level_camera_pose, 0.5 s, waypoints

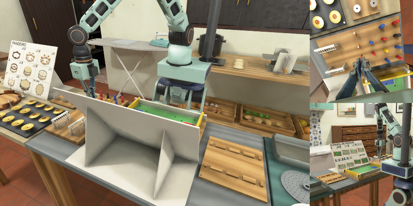R -278 382 665, 0 100 0, 43 0 90, 4. Base. Camera 1296, 1 50 86, 100 -1 0
R431596416500600500543500590004 B500500500

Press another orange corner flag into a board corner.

R446587415500600500543500590000
